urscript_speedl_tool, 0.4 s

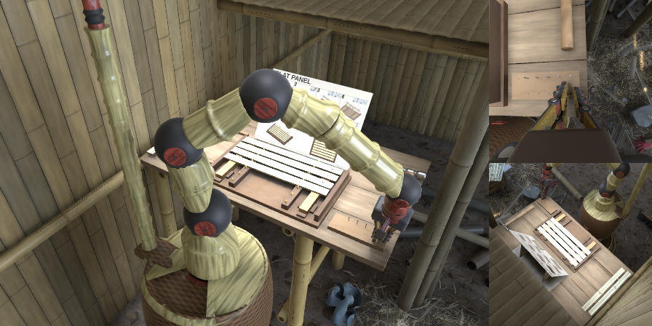R 395 886 793, 9 94 32, 84 10 -53, 11. Base. Camera 1713, -1 61 80, 100 2 0

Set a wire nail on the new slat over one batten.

speedl(in_tool([0.010, -0.005, -0.031, 0.00, 0.00, 0.00]), a=5)
rq_move(234)
set_base([0.000, 0.000, 0.000])
